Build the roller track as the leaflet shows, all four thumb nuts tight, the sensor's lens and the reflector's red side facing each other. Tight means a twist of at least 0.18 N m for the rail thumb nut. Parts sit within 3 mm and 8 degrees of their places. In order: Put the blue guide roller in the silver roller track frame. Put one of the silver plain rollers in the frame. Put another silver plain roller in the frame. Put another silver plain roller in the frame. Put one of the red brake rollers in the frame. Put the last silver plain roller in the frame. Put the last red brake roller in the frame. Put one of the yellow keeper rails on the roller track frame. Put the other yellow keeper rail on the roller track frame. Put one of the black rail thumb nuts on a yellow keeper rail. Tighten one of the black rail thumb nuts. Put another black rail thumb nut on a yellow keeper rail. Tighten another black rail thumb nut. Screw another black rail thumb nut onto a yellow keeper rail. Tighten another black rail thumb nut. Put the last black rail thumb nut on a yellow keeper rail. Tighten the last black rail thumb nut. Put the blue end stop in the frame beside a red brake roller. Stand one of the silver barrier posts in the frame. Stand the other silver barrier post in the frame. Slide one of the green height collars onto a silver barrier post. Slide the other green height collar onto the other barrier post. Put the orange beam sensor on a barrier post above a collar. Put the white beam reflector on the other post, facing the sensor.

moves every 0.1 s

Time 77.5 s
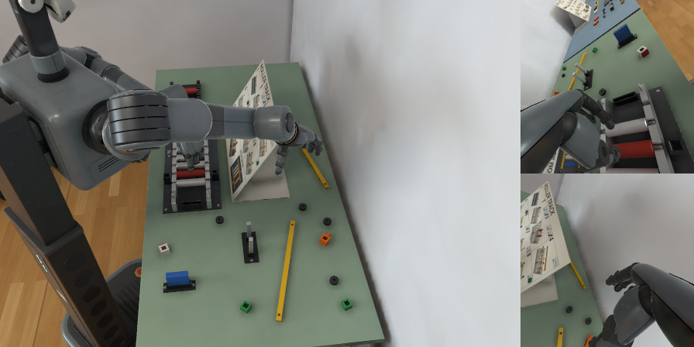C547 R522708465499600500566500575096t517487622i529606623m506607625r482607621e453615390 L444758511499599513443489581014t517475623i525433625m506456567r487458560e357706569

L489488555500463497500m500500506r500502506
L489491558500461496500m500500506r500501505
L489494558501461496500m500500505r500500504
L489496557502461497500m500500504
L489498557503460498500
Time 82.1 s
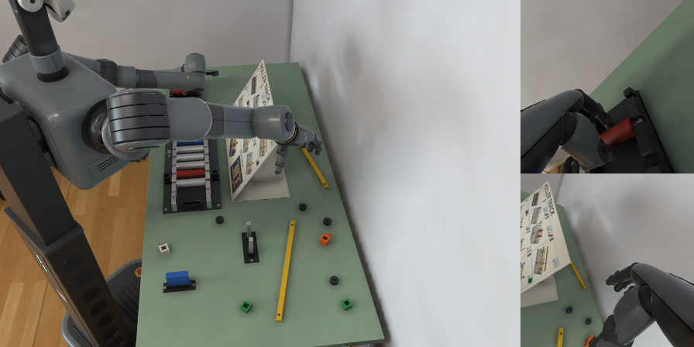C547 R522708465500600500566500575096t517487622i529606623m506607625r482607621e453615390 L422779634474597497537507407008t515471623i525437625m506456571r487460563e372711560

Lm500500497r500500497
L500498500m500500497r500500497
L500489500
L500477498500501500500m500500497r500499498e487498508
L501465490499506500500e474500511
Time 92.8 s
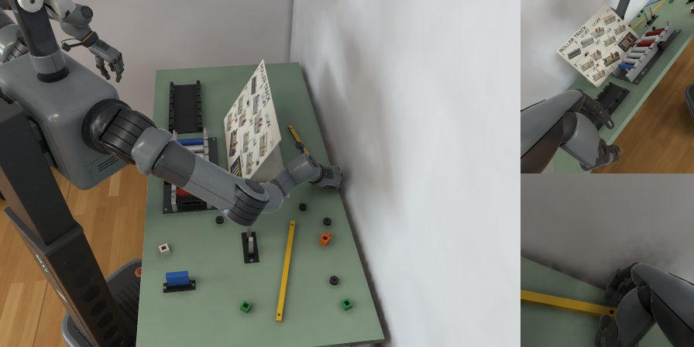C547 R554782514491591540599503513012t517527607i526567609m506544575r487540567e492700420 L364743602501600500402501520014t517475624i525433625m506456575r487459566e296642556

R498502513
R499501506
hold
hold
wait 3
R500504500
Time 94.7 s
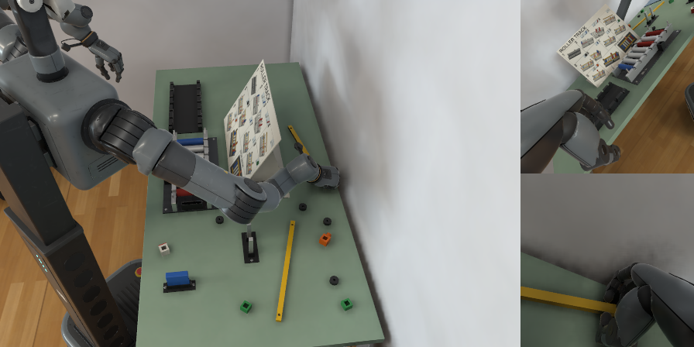C547 R554786517492591540599503513006t518530608i525562609m506544575r487540567e491704424 L364743602501600500402501520014t517475624i525433625m506456575r487459566e296642556

Ri499495500
Rt499502500i499495500
Rt500498500i500499500
Rt500502499i500497498m500500499r500500499
Rt501506497i500493495m500500497r500500497
Rt501510496i499491494
Rt501508497i500493496m500500497r500500497
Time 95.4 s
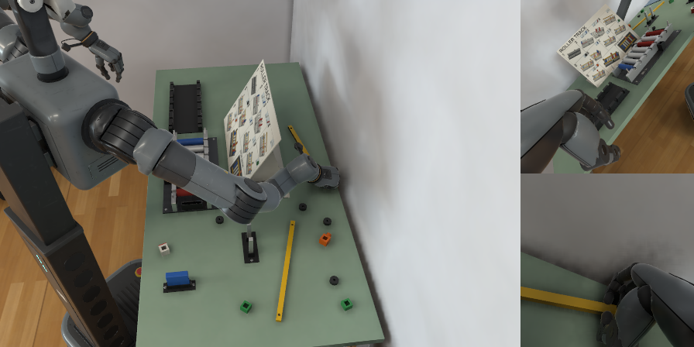C547 R554786517492591540599503513002t518531607i525556608m506544573r487540565e491704424 L364743602501600500402501520014t517475624i525433625m506456575r487459566e296642556

Rt500505499i499495498m500500497r500500497
Rt500504499i500496499m500500497r500500497
Rm500500497r500500497
R501501499t501506498i500494497m500500497r500500497
R502500492t500505498i499495497m500500497
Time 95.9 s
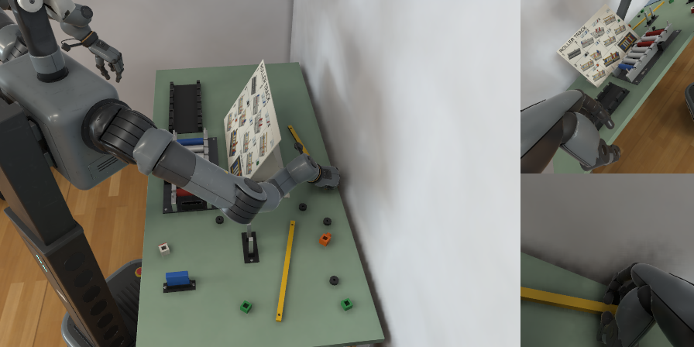C547 R554786517492591541599503513002t518531607i525556609m506544568r487540560e491704424 L364743602501600500402501520014t517475624i525433625m506456575r487459566e296642556

R503499484t500506498i499494497m500500497r500501497
R504498475500501500500t501507497i500493496m500500497
R504499470500502500500t501504499i500496498m500500497r500501498
R504500466500502500500m500501498r500501499
R504499467501502500500r500501499e498490478
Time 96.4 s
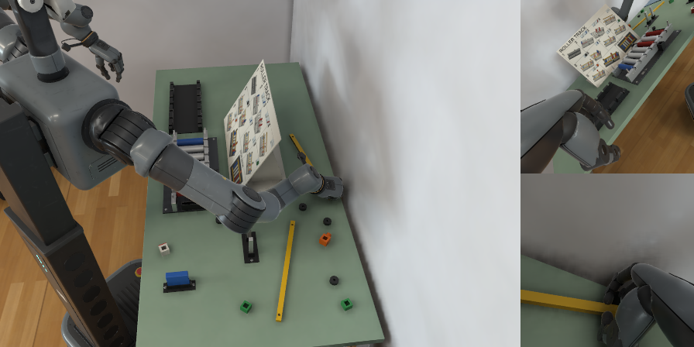C547 R556785503493591540599503511002t517531607i525557609m506544564r487542557e490701414 L364743602501600500402501520014t517475624i525433625m506456575r487459566e296642556

R505499467500502500500r500501499
R505500466500502500500
R504500468500502500500
R504501470500502500500
R504500478
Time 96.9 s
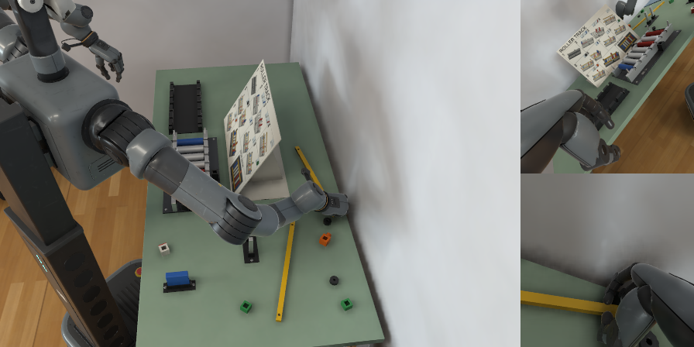C547 R559785486495591541600503507003t517531607i525556609m506545564r486543556e488696404 L364743602501600500402501520014t517475624i525433625m506456575r487459566e296642556

R502500486500501500500
R501500494
R500502498t501503499
Rt500501500i500499500
Rt500499500i500501500
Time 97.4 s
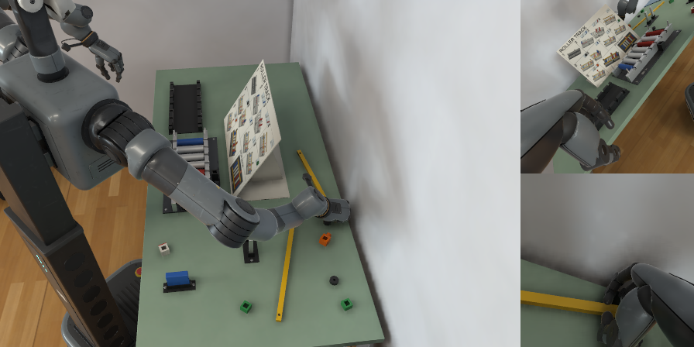C547 R559786482495591541600503506003t517531607i525557609m506545564r486543556e487696402 L364743602501600500402501520014t517475624i525433625m506456575r487459566e296642556

Rt500498500
Rt500498500i500502500
Rt500497500i500502500
Rt500494501i501508500m500500502r500499502
Rt500492502i501508500m500499505r500499505
Rt500493501m500498507r500497506
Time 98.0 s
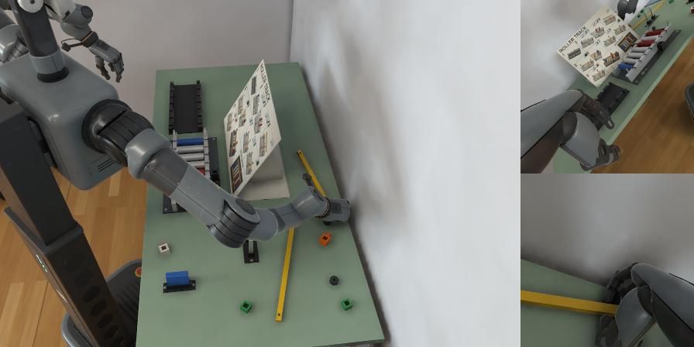C547 R559786482495591541600503506010t517527607i525562609m506545565r487542557e487696402 L364743602501600500402501520014t517475624i525433625m506456575r487459566e296642556

Rm500499508r500498506
Rt500497500m500500506r500499505
Rr500500504
Rt500499500m500500502
Rm500500501
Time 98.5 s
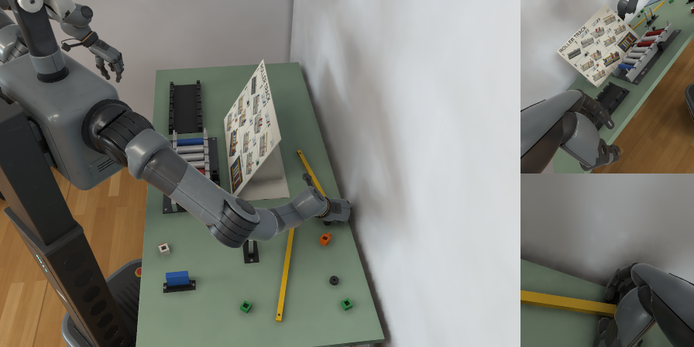C547 R559786482495591541600503506017t518522607i526567609m506543574r487540566e487696402 L364743602501600500402501520014t517475624i525433625m506456575r487459566e296642556

Rt500501500
R499499501
R498494504
R497489509t499502500
R494491522500499500500t500503500
R490497533500498500500t500503500
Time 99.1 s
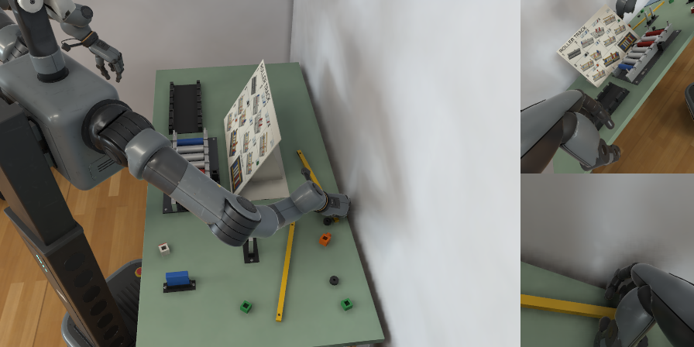C547 R558783486495591541600503506015t517524607i526567609m506544575r487540566e488695403 L364743602501600500402501520014t517475624i525433625m506456575r487459566e296642556

R487500538500498500500e505508518
R487500538500498500500
R488500536
R489501532500499500500
R492500523
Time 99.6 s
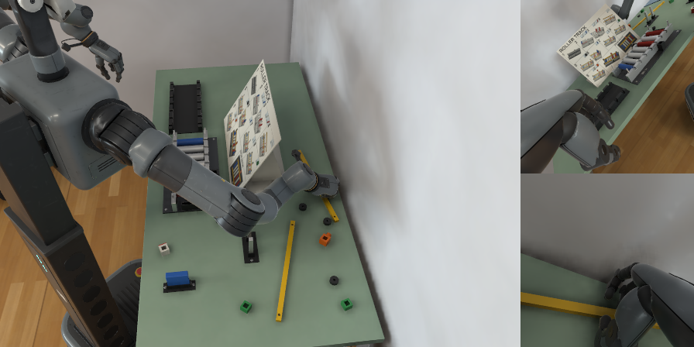C547 R552783505494591541600503509013t517526607i526567609m506544575r487540566e490700413 L364743602501600500402501520014t517475624i525433625m506456575r487459566e296642556

R495499515500499500500
R497500506
R499500502
hold
hold
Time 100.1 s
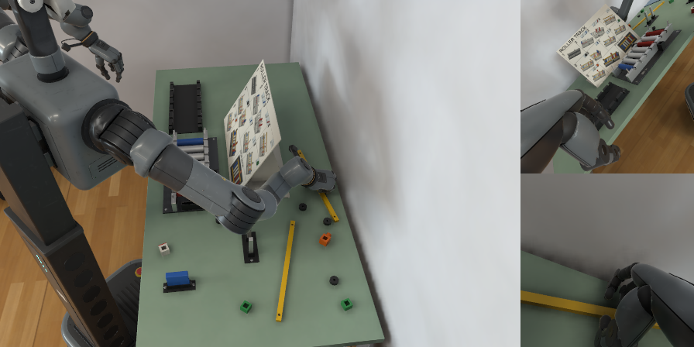C547 R550783510493591541599503510013t517526607i526567609m506544575r487540566e490701415 L364743602501600500402501520014t517475624i525433625m506456575r487459566e296642556

R500503499
R500507499
R501508499
R501506499
Rr500500501
